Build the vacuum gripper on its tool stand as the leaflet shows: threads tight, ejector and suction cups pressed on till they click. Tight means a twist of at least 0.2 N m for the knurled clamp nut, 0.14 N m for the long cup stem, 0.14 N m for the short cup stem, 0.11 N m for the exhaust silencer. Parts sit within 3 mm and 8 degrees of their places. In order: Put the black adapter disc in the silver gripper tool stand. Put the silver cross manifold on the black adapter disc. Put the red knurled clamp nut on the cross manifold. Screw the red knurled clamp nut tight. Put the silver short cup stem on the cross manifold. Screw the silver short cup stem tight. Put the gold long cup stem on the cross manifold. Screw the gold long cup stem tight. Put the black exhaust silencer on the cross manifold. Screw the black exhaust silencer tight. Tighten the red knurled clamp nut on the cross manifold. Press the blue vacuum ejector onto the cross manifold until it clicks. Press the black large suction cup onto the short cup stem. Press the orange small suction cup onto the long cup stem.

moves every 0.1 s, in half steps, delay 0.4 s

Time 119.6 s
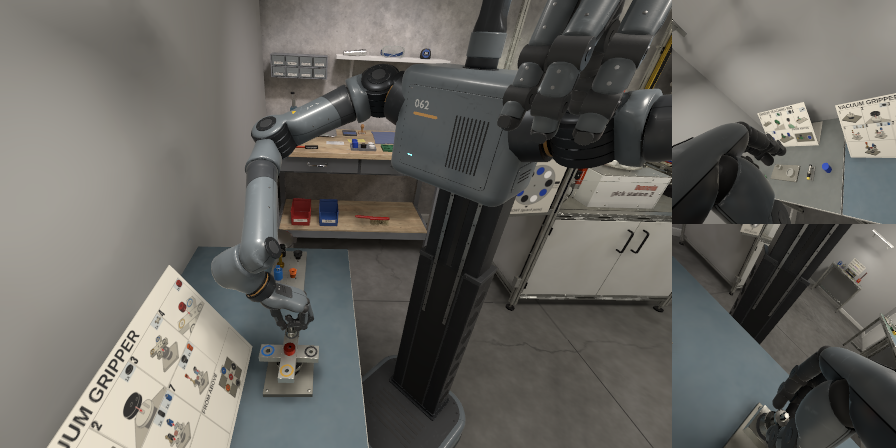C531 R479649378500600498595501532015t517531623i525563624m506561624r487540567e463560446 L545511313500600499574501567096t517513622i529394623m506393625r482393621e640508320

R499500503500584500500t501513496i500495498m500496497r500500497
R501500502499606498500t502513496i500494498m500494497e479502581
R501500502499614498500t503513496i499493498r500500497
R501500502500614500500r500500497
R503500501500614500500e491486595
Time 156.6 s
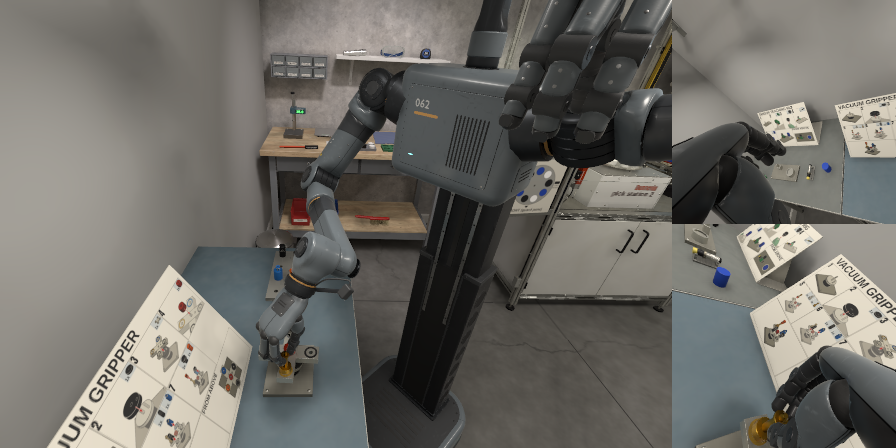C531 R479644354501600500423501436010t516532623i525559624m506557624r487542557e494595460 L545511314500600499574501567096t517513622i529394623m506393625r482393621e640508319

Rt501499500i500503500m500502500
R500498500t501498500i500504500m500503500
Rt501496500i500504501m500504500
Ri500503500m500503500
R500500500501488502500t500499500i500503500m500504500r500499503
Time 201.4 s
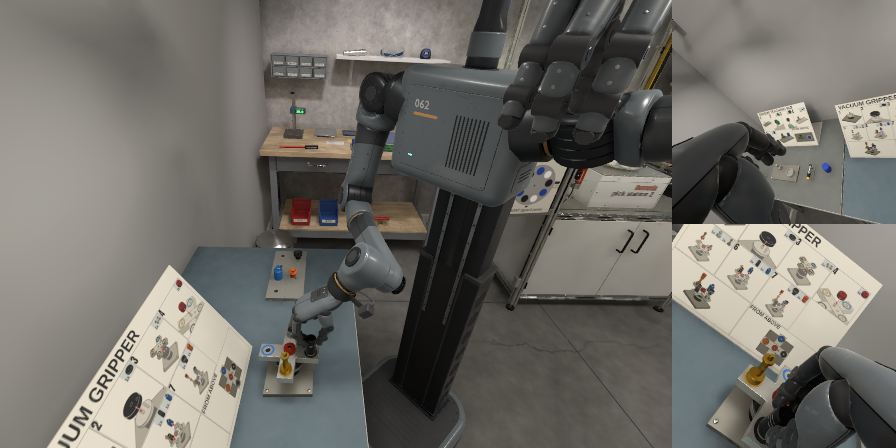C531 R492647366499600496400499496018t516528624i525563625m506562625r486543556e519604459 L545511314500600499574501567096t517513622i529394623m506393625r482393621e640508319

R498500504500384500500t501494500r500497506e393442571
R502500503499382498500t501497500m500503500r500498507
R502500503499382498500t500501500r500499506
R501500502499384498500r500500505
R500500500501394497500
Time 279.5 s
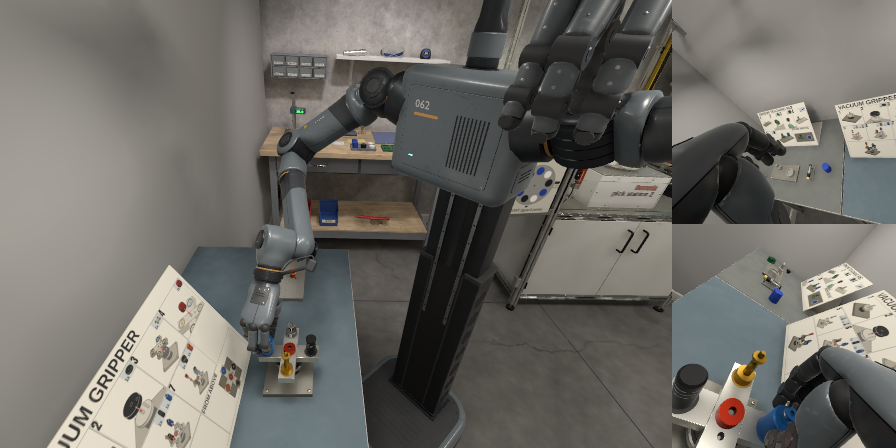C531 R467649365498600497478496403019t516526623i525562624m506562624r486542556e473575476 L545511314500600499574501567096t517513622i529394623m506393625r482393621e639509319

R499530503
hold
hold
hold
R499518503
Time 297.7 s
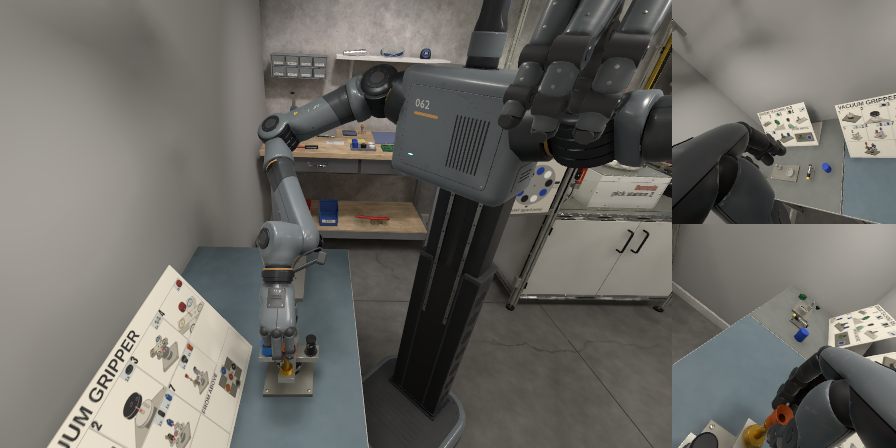C531 R480639354501600495504495400013t516531623i525561625m506560624r487542557e464562463 L545511314500600499574501567096t517513622i529394623m506393625r482393621e640508319

R498504501
R500510500t504526491i499485495m500489495r500500501
R500512500t505535484i498480492m500485492
R498516501m500485492
R500520500t505535484
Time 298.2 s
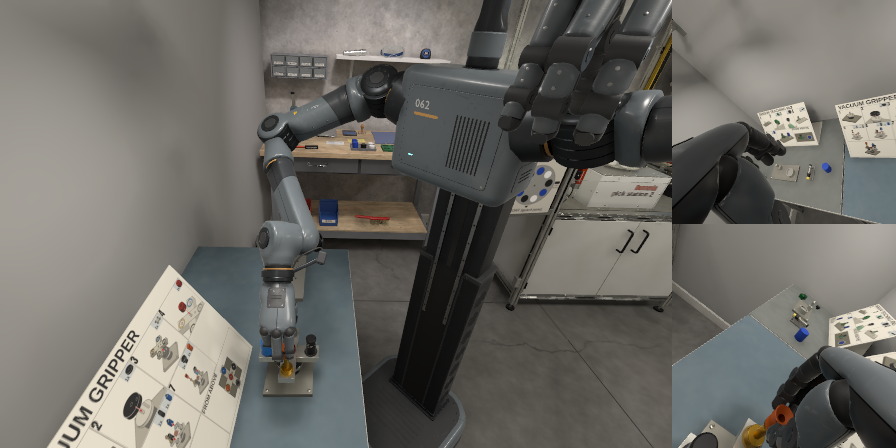C531 R480639354501600495504495400013t517531623i525561625m506559624r486543556e463562463 L545511314500600499574501567096t517513622i529394623m506393625r482393621e640508319

R500522500
hold
hold
R501512502
R501504502t503527490i499485495m500489495
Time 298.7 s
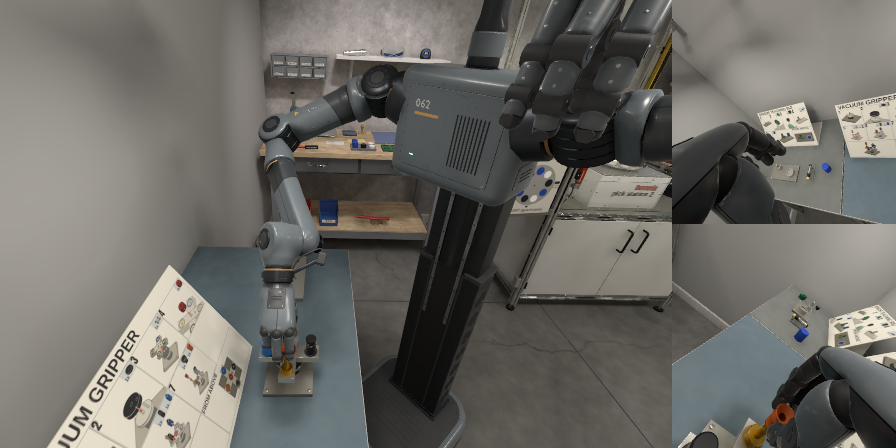C531 R480640354500600494504494400011t517532623i525561625m506558623r486543557e464563463 L545511314500600499574501567096t517513622i529394623m506393625r482393621e640508319

R500502500t501509497i500495498m500496498
R501500502t500499500i500501500m500500499
R501500502t500499500m500501500
R499496503t500499500i500501500m500501500
R497474507t500498500i500502500m500502500
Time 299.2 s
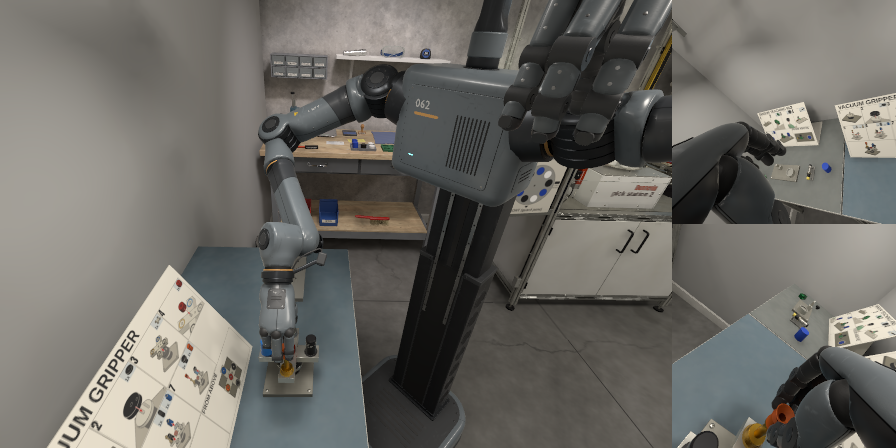C531 R480640354500600495504495400012t517531623i525561625m506559624r486543557e464563463 L545512314500600499574501567096t517513622i529394623m506393625r482393621e640508319

R490452518t500497500i500502500m500502500
R474438551503500501500t500493500i501508499m500508500r500499503
R456438586t500488500i501512499m500514500r500499505
R447446605503500501500t500487500i501514499m500516500r500499505
R446456607503500501500i501509500r500499505
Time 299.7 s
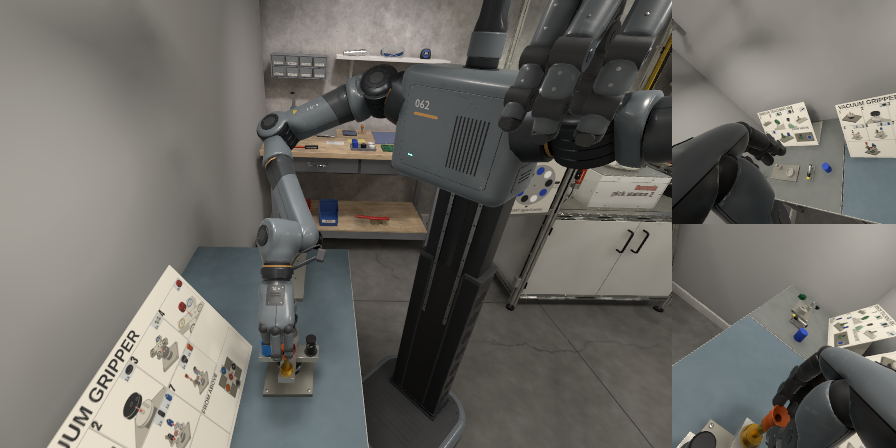C531 R479636354501600495504495400020t517529623i525566626m506563624r486543557e463561464 L545512313500600500574501567096t517513622i529394623m506393625r482393621e640508319

R451466597504500499500r500499504
R458476578504500499500r500499504
R471488555
R483498533503500501500
R491502515
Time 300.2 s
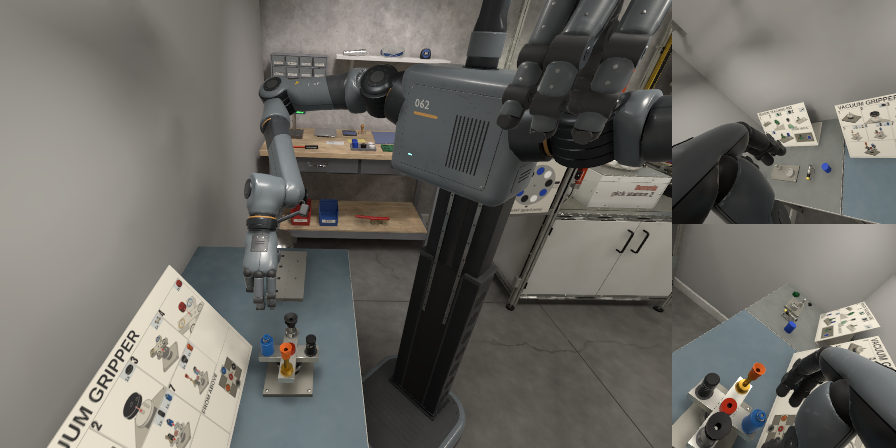C531 R467622379499600497504497400049t517514624i527580624m506579624r487541563e461541483 L545511314500600499574501567096t517513622i529394623m506393625r482393621e640508319

hold
R498500501
hold
hold
hold
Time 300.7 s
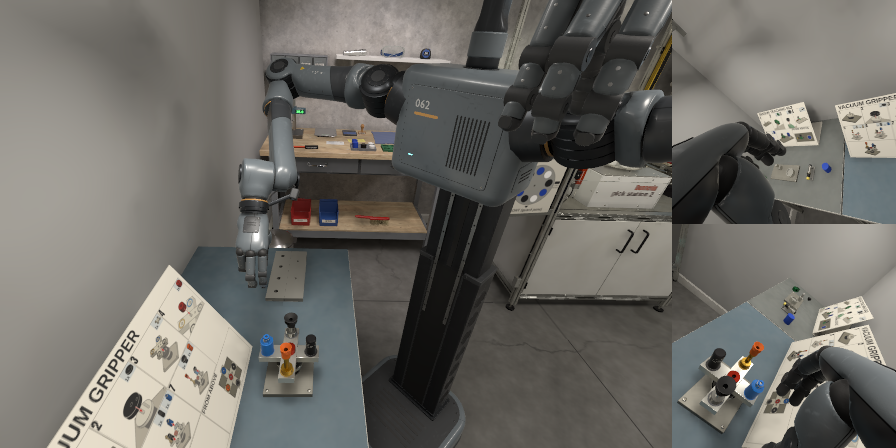C531 R462620389499600499504499400050t516513623i527580625m506580624r487540566e465531493 L545511313500600499574501567096t517513622i529394623m506393625r482393621e640508319

hold
hold
hold
hold
hold
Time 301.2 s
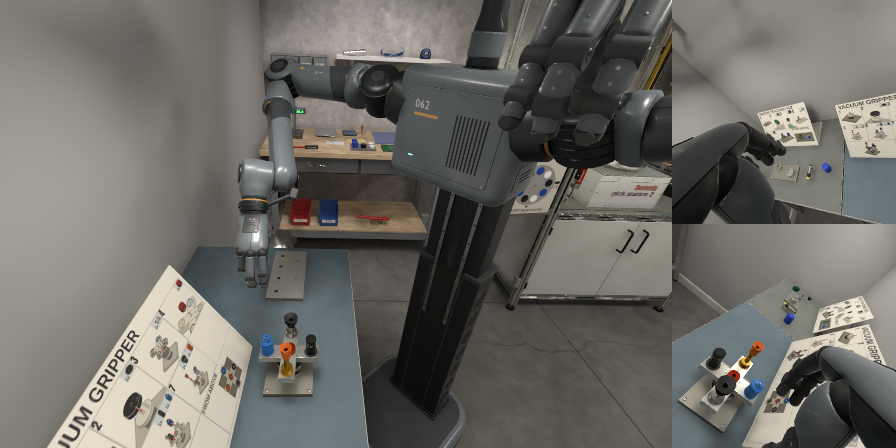C531 R462620389499600499504499400050t516513623i527580625m506580624r487540566e465531492 L545511313500600499574501567096t517513622i529394623m506393625r482393621e640508319

hold
hold
hold
hold
hold
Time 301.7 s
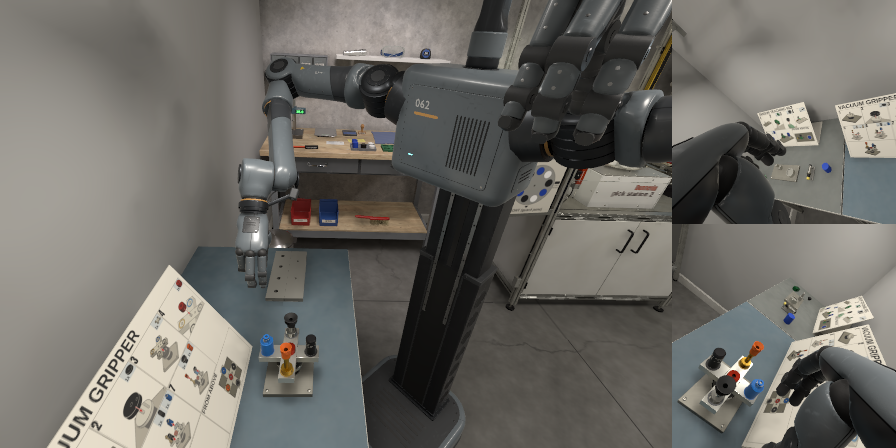C531 R462620389499600499504499400050t516513623i527580625m506580624r487540566e465531492 L545511314500600499574501567096t517513622i529394623m506393625r482393621e640508319

done
